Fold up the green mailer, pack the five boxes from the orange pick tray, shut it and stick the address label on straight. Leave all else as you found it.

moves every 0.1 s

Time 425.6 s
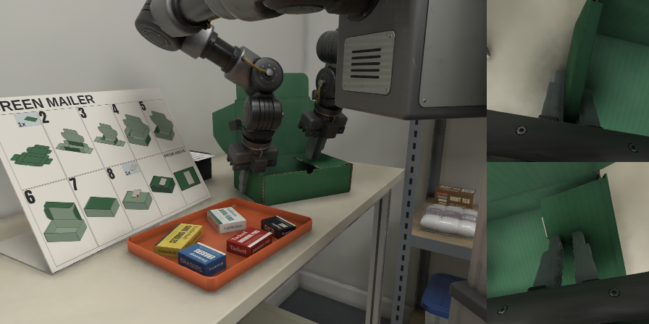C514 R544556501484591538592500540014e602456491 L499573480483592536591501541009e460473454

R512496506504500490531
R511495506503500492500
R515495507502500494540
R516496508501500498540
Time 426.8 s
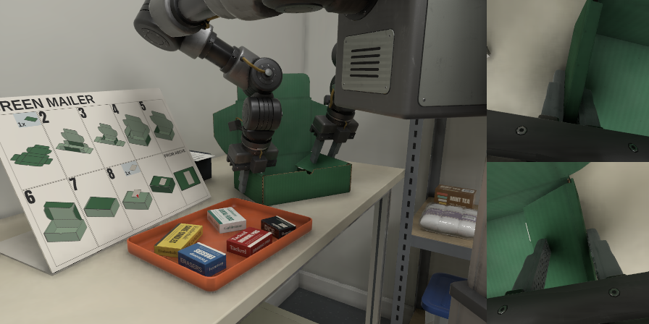C514 R551560504480591536592504540042e612459496 L499573480483592536591500541009e460473454

R505519502502500495478
R508517504
R507514503
R504510502
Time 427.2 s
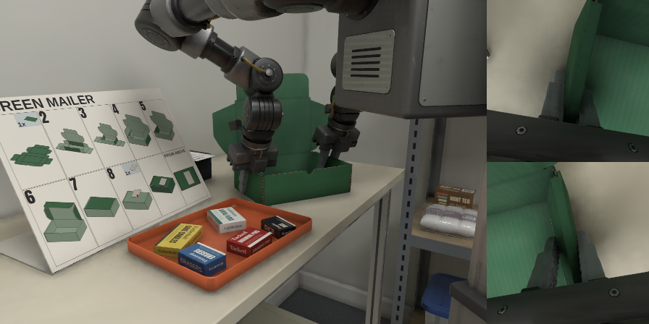C514 R554566505483591538592501540022e610463496 L499573481483592537591501541009e460473454

R502505501500500499508
R500502500
R498502499
R498505499500500500500
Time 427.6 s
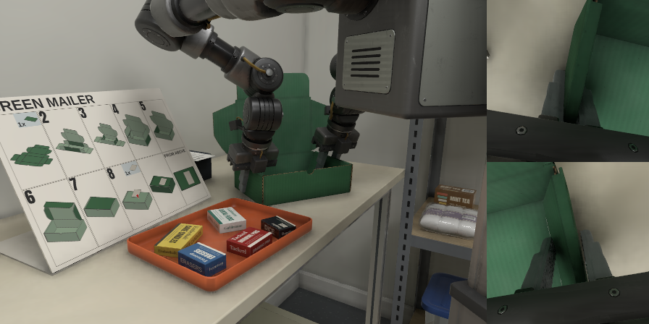C514 R553567505483591538592500540031e610464495 L499573481483591537591500541009e460473454

R499508500
R500510501
R501510501500500500484
R503506502
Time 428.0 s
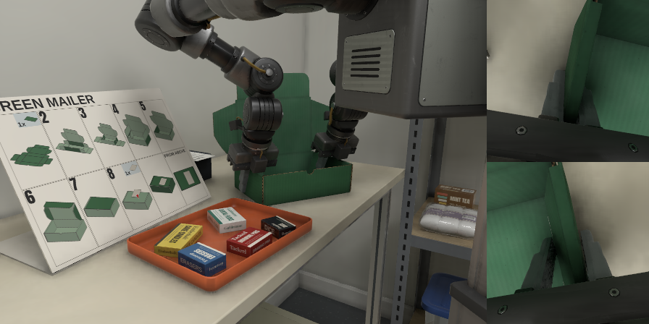C514 R553571505483591537592501540028e610467495 L499573481483591537591500541009e460473454

R505501503500500500470
R506499503501500500500
R504500502502500500500
R500500500
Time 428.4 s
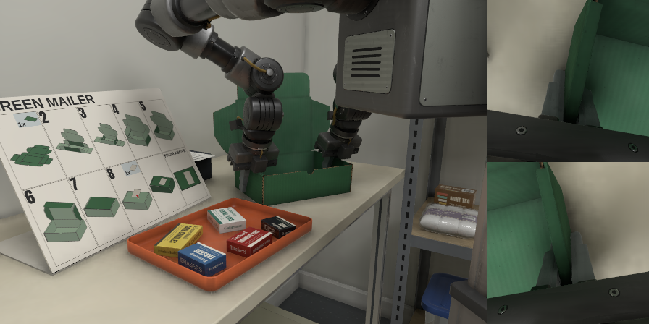C514 R555570506483591538592501540009e612467496 L499573481483591537591500541009e460473454

hold
hold
R499502500501500499508
R500503500502500498500
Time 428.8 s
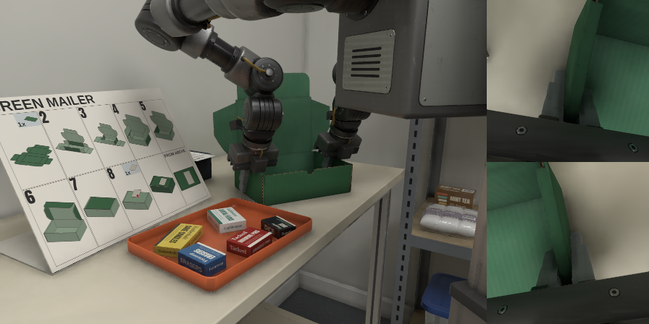C514 R555570506484591539591499540009e611467496 L499573481483591537591500541009e460473454

R500506501502500497500
R501510501503501496500
R501511500
R501512500
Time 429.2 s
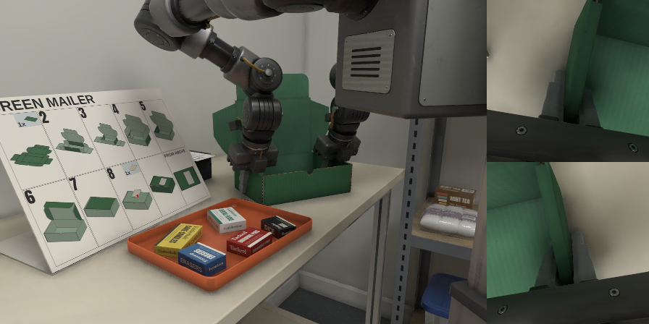C514 R555572506486591540591497540011e609468495 L499573481484592536591500541009e460473454

R501514500e498516499
R501515500e499520499
Re497517498
R500512501
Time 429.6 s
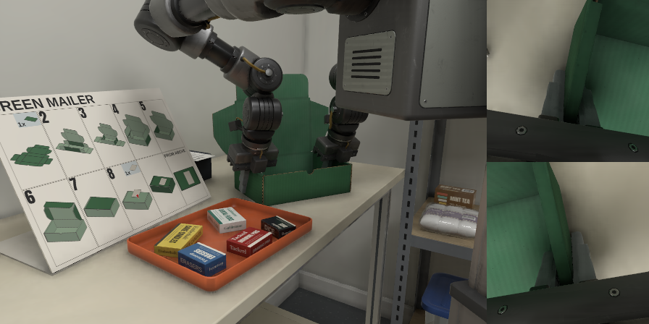C514 R555573506487592537591497541011e611471496 L499573480484592536591500541009e460473454

R500507501504501501500
R500502501503501502490
R499500501503501503500
R499500501502500503514 L499501502502500501515
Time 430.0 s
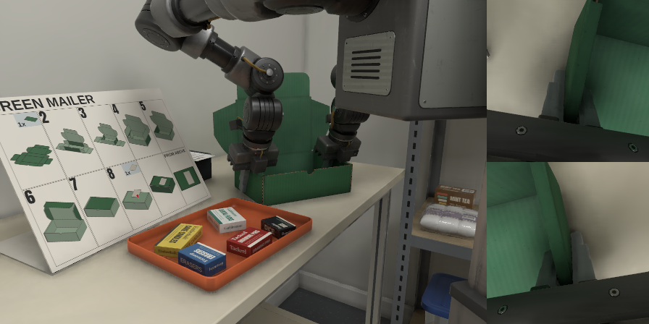C514 R556572506485591538592499540010e612471496 L499572481483591538591500541009e460473454

hold
hold
R499501501502500501500
R499500501 L500500500
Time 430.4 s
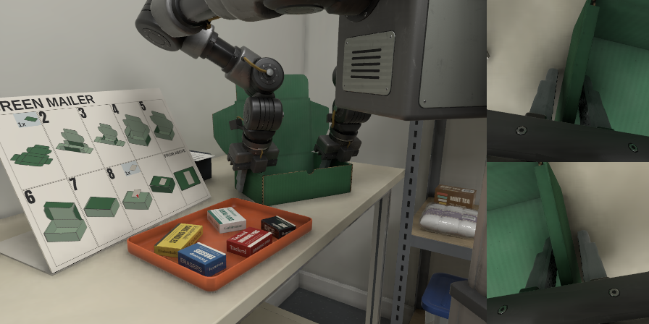C514 R555572506483591538592500540024e613471496 L499572481483591538591500541024e460473454

R500490500 L500491501
R500477499 L501478502500501500500
R501464498 L502464500e502467502
R502457496 L502457498
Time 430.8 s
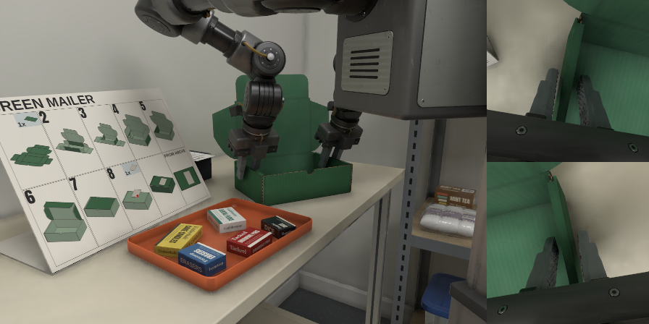C514 R555564506483591539592500540024e614465497 L499564481483591538592500540024e460466455

R502459496 L502460497
R502469496 L502469497
R500483498 L501483498
L500494500
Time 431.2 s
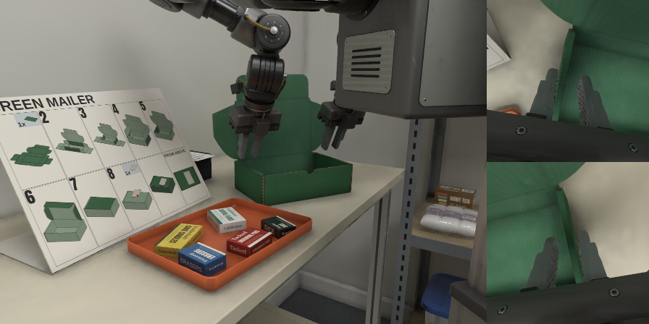C514 R556550504483590539592500540024e616454496 L500551480483591539592500540024e461455454

hold
hold
hold
B499500505
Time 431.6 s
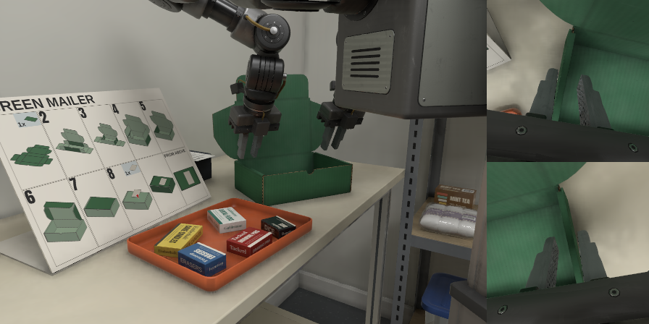C514 R556550504483590539592500540024e615454496 L500551480483591538592500540024e461455454

B496500513
B493500523
L498500498 B490500533
R499499498 B488500542
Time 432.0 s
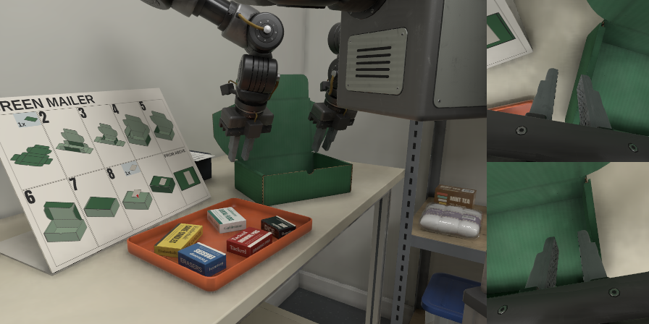C514 R549551500480590538589500545024e609454496 L495551473481591537589500545024e457455444

B485499551
R499500499 B483499558
B481499563
L500499499 B479499570
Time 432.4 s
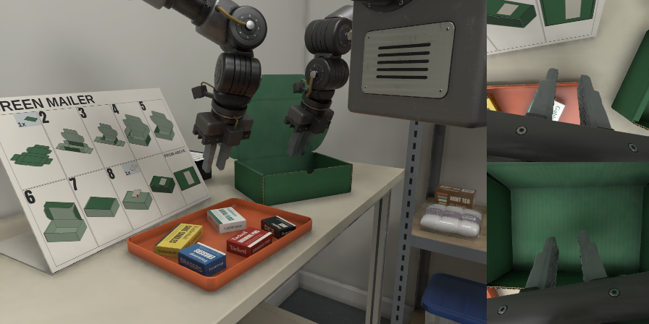C514 R531551486475590534581500559024e590454491 L481551450475591533580500560024e449455416

R500499499 L500499498 B478498575
R500499499500499500500 B477498580
B477498580
B476498582
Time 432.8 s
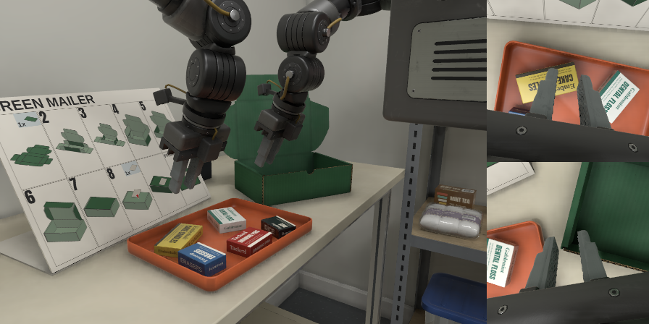C514 R507550458467591526562500579024e566454481 L469551410467591526562500578024e446455374

R501500500 B475498583
B475498583
B476498581
B477498577
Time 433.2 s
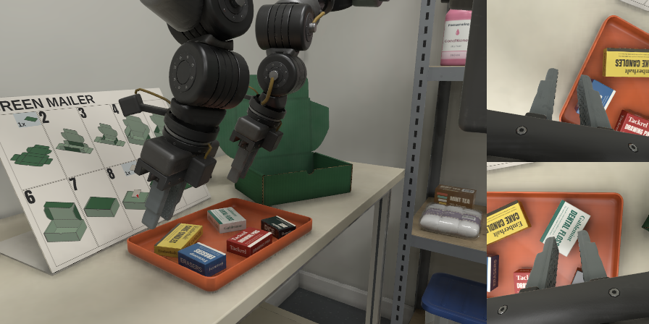C514 R493550427461590517541500591024e545454464 L467551372462591517541500591024e454455332

R500500501 B478498573
B480498568
B482498562
B484499554
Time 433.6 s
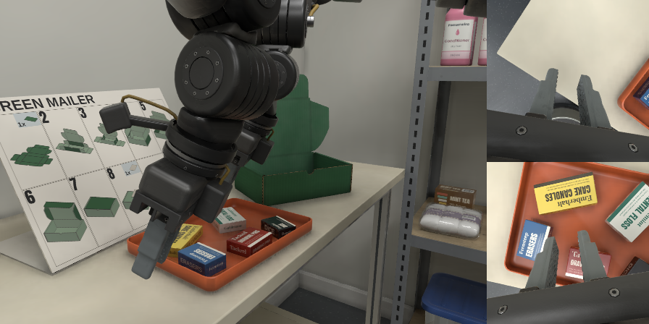C514 R487550404459590510524500597024e530454446 L472551344459591510525500597024e468455298

R500500501 L500500501 B486499547
B488499540
B491499530
R500500502 L500500502 B494499520
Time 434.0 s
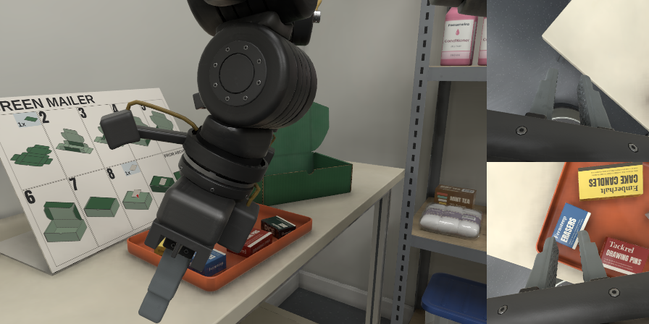C514 R486550387458590505512500599024e523454434 L478551327458591505513500599024e480455280

R500500502500501500500 B497499512
R500501502
hold
R500500501
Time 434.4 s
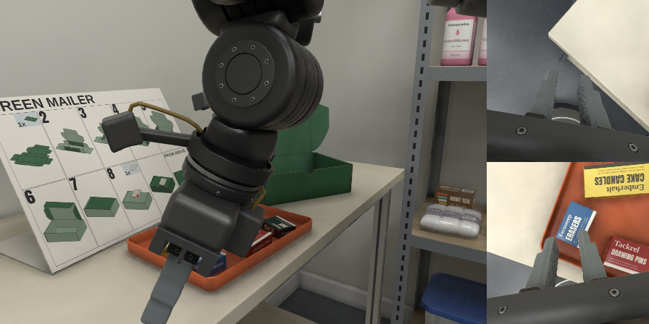C514 R486551385458590505511500599024e522454432 L479551324458591504511500599024e482455278

L500500500
hold
hold
hold
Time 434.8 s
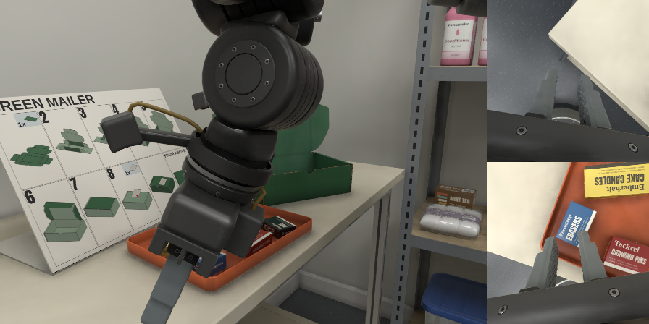C514 R486550385458590505511500599024e522454432 L479551324458591504511500599024e482455278

R495503506502489497540 B500500500
R491506513504478494540
R486509521506467491540
R483511526506459490526
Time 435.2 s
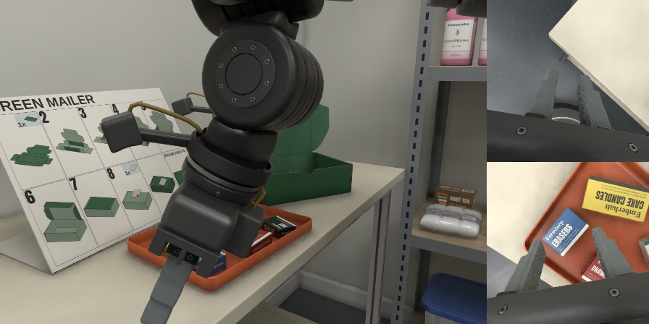C514 R481553391467594497475494597063e524455439 L479551324458591504511500599024e482455277

R481511527504454491500e508499523
R481511527502453492500
R480510526501452494500
R482509526499453496500e501511506
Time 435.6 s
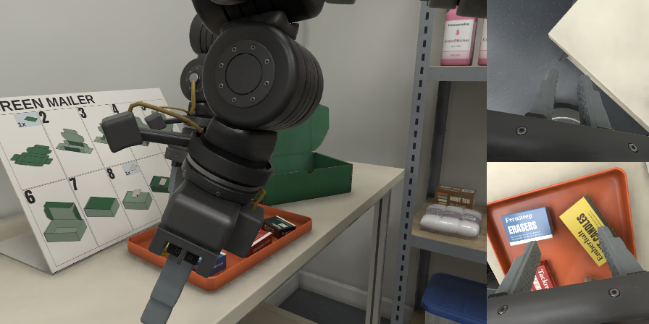C514 R474557401482597485425497566067e526456446 L479551324458591504511500599024e482455278

R485508522497460498500e500514504
R488507518497469499500e498515501
R493503508498483500500e498510499
Re499504500
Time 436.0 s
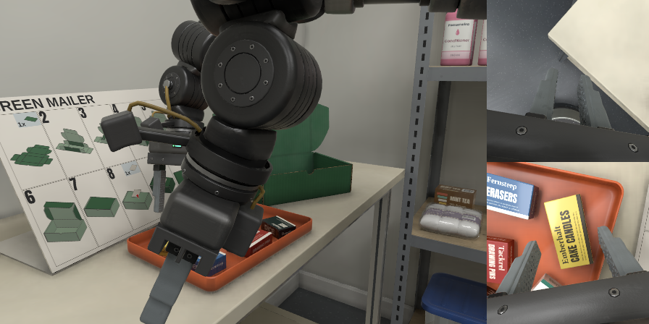C514 R469560409493597475404500527067e526461446 L479551324458591504511500599024e482454278

R501500499
hold
hold
hold
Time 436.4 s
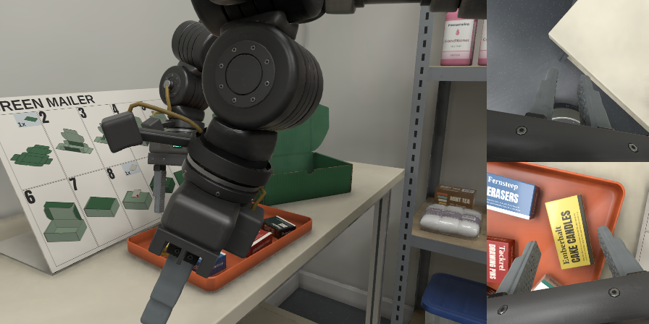C514 R469560408493597475404500526067e526461446 L479551324458591504511500599024e482455278

R500512501
R501522501
R501525500
R500519500
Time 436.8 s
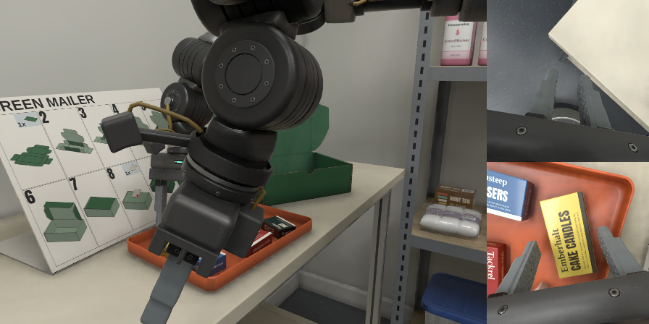C514 R470568408493597475404500526067e525466445 L479551324458591504511500599024e482455278

R500515501e499517500
R501512500e501515501
R500507500e500509500
R500504500
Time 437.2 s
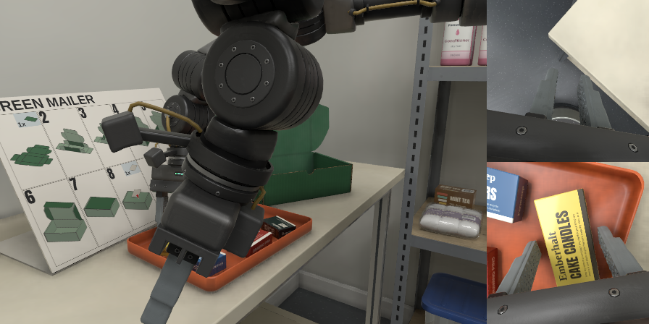C514 R470572409493597475404500526067e525472445 L479551324458591504511500599024e482455278

R500501500
hold
R500499500500500500474
hold
hold
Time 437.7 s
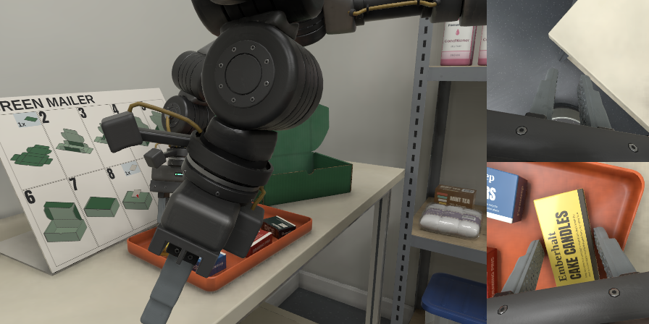C514 R470573409493597475404500526052e525472445 L479551324458591504511500599024e482455277

hold
hold
hold
R501489501
R502478503500503500490
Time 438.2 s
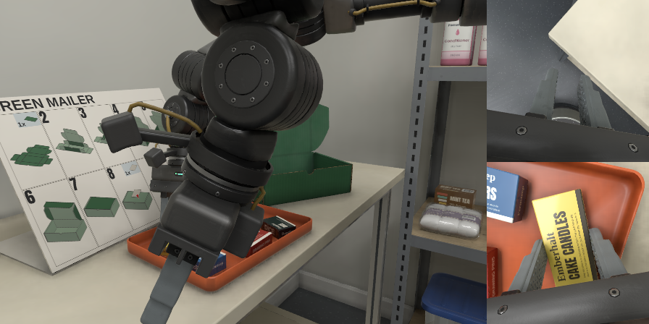C514 R470571409493597475404500526049e525471445 L479551324458591504511500599024e482455278

R507469511501511498500
R516467520503520495500
R524467532504532494500
R530471542505542493500
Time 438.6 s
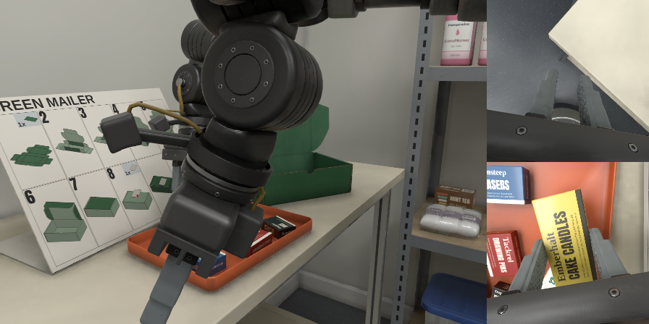C514 R475558416492598481415503552049e530461456 L479551324458591504511500599024e482455277

R533474547505547493500
R535474549505549495500
R535475548505549496500
R535477548505549498500
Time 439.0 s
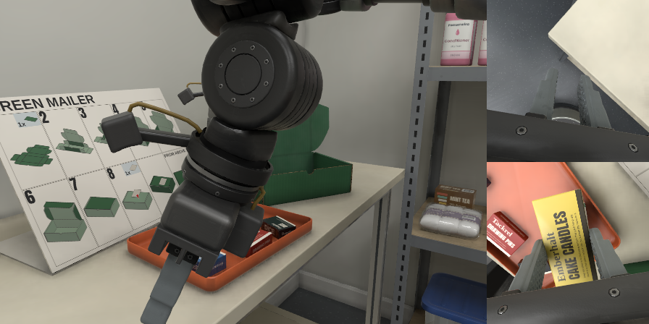C514 R490547436490599494468503595049e543455473 L479551324458591504511500599024e482455277

R534484551505550499500e531489530
R534492554505549501500e532494529
R533503556504548502500e532503528
R532512557504546504500e533509527
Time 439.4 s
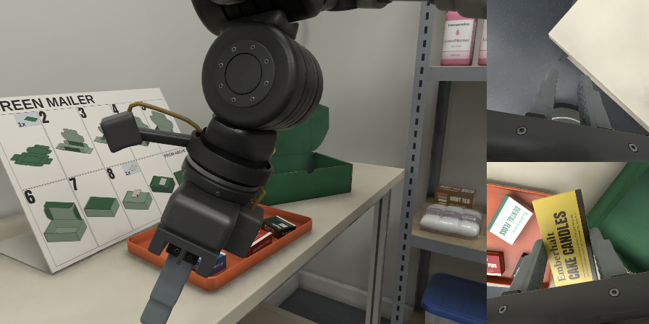C514 R504543458489599508538497593049e557453486 L479551324458591504511500599024e482455277

R532516557504545505500
R531515556504544506500
R526512548504538506500
R520510536503529506500
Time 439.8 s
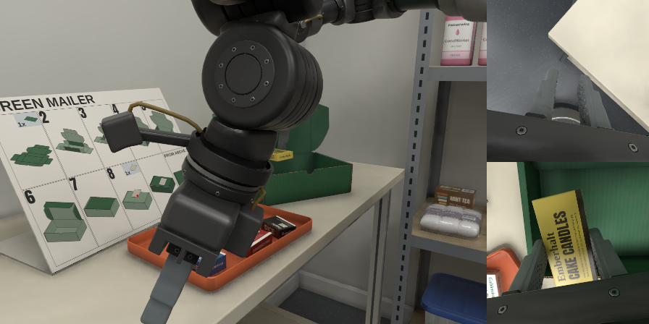C514 R517549480490597520584498554049e571458495 L479551324458591504511500599024e482455277

R511505520502516504500
hold
R500500500
hold
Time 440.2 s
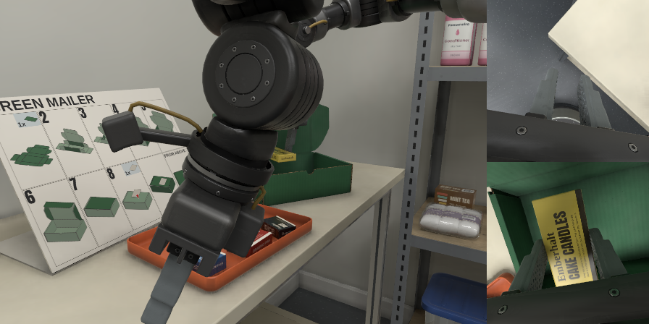C514 R519551485489597523591500541049e574460497 L479551324458591504511500599024e482455278

R500502499
R499514499
R498528498
R498536498e490517496
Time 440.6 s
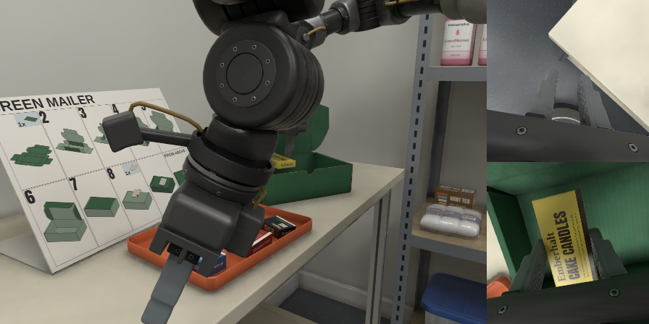C514 R519557485490597523591500541049e573463496 L479551324458591504511500599024e482455278

R498537499
R500531500
R501524500
R501516500
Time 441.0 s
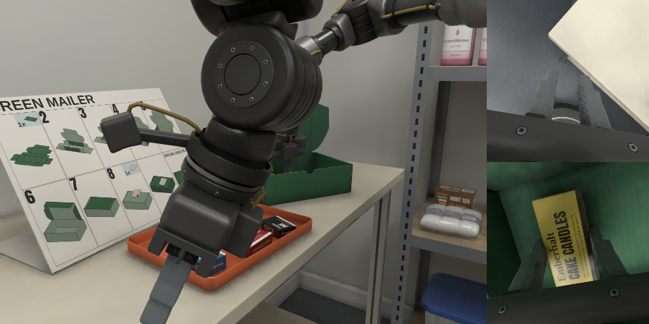C514 R519570485490597523591500541049e570470495 L479551324458591504511500599024e482455278

R500510499
R500505500
R500503500500500500514
R500502500500500500511
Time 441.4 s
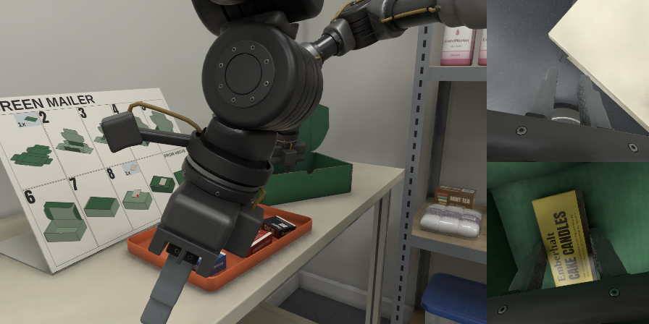C514 R519573485489597523591500541049e570472495 L479551324458591504511500599024e482455278

hold
hold
hold
hold
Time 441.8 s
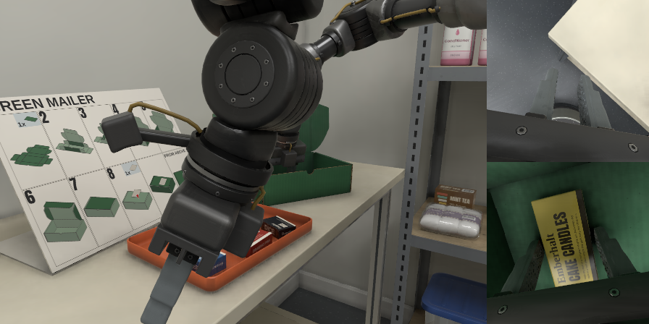C514 R519574485489597523591500541060e570472495 L479551324458591504511500599024e482455278

hold
hold
R500486500
R500471500
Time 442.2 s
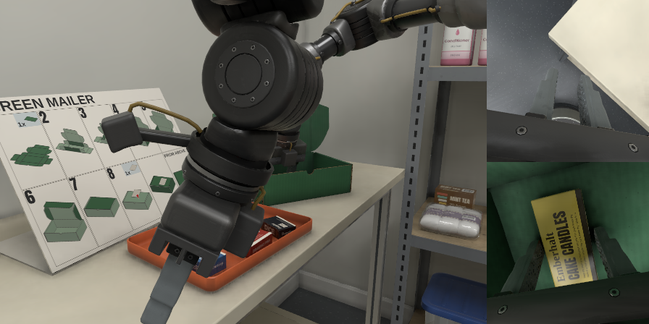C514 R519572485489597523591500541060e570471495 L479551324458591504511500599024e482455277

R499457498
R498452493500500500514e501470500
R491457483e489472493
R484467471500501499500e474472483
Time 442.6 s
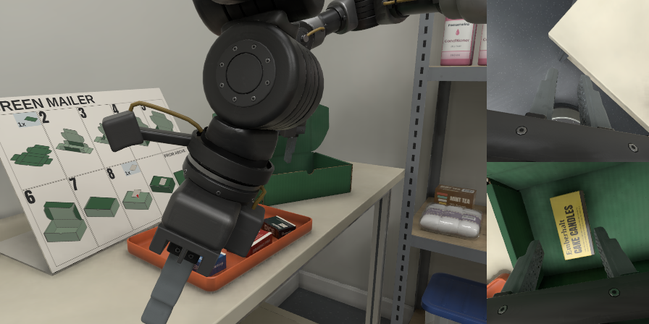C514 R517554482488597523591501541060e570460495 L479551324458591504511500599024e482455278

R478479459e463477475
R474487453e457479467
R473494449e456484463
R474499449e457491460
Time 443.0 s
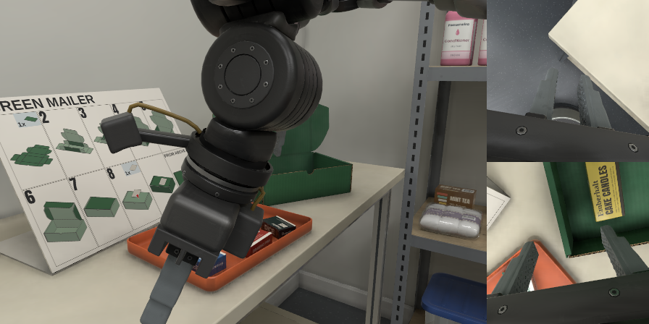C514 R507547463490597523591500541074e553452482 L479551324458591504511500599024e482455278

R475508451
R475517452500501500500
R474522452
R475523455
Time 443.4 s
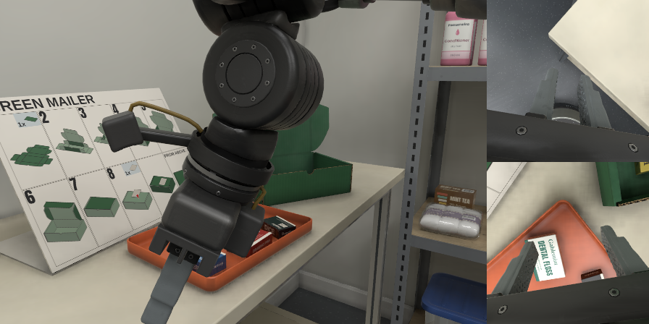C514 R497552446490597524592500540074e537456466 L479551324458591504511500599024e482455278

R480520461
R485515470
R492508483
hold
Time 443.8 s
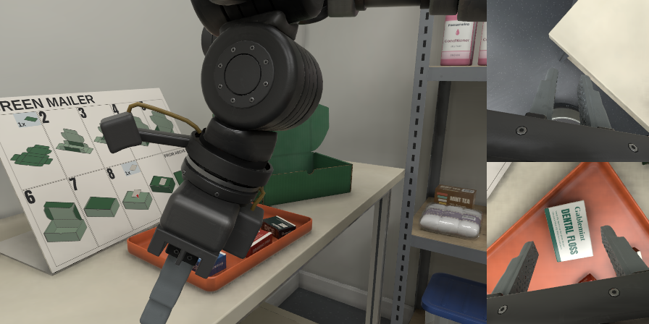C514 R489560430490597524592499539074e529462453 L479551324458591504511500599024e482455278

R500500500
hold
R500502500500501500500
R500511501500502500500
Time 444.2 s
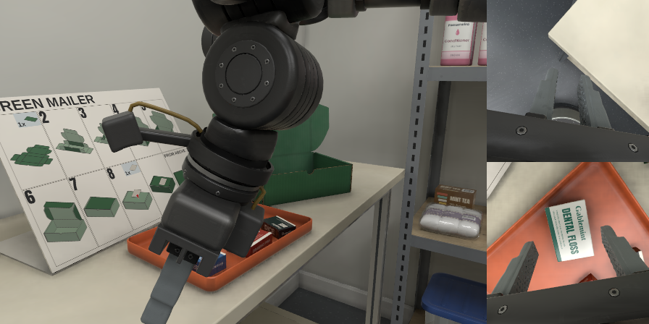C514 R489560430490597524592500539074e529462453 L479551324458591504511500599024e482455278

R500521502500502500500
R500525502
R501522501
R500516500e499509497
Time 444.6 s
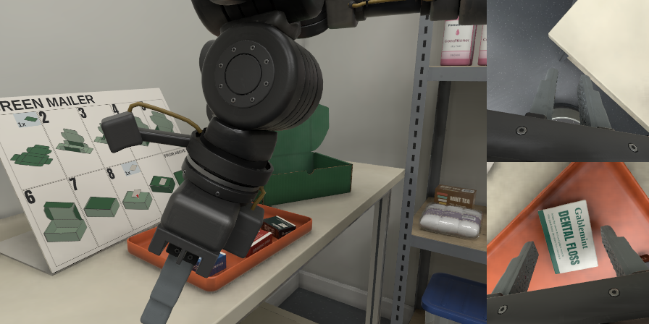C514 R489569431491597524593500537074e528469452 L479551324458591504511500599024e482455277

R500512500e499505497
R500507500
R501504500
hold
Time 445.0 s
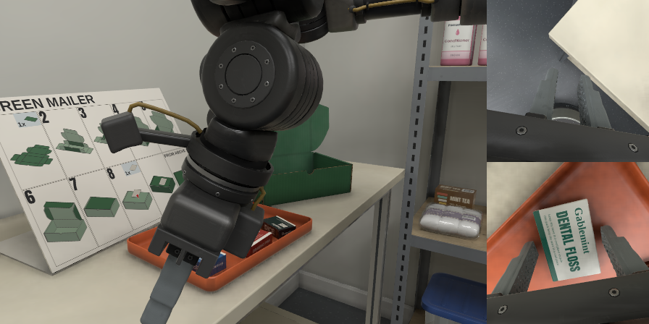C514 R489573431491597524593500537074e528471451 L479551324458591504511500599024e482455278

hold
R500500500500500500473
hold
hold
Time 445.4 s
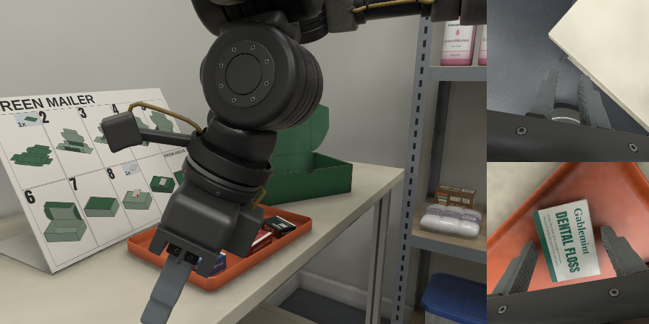C514 R489573431491597524593500537067e528471451 L479551324458591504511500599024e482455278

hold
hold
hold
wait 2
R501488501500500500490
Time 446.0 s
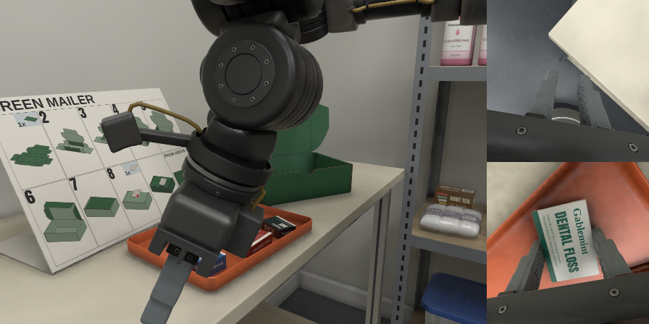C514 R489573431491597524593500537054e528471451 L479551324458591504511500599024e482455278

R503476503
R508466510
R516462519
R524460530501500500500
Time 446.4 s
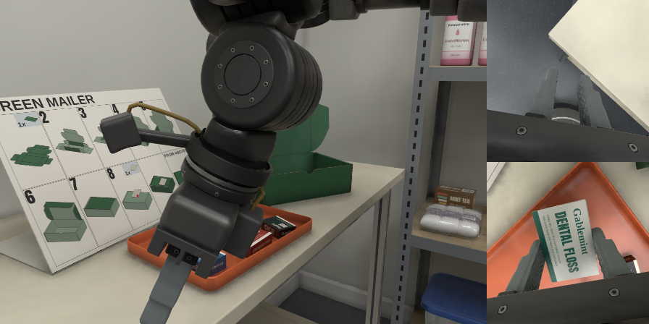C514 R492560435490597524593500538053e532462458 L479551324458591504511500599024e482455278

R531462540e528462536
R535468545501499499500e534462538
R538476548e539472540
R540488550e544488544
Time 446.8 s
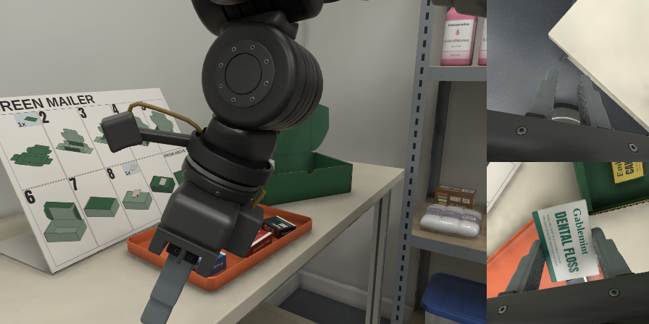C514 R504548450490596525592500539053e546448474 L479551324458591504511500599024e482455277

R541499552
R540506554500499500500
R541508555
R541508553499499500500
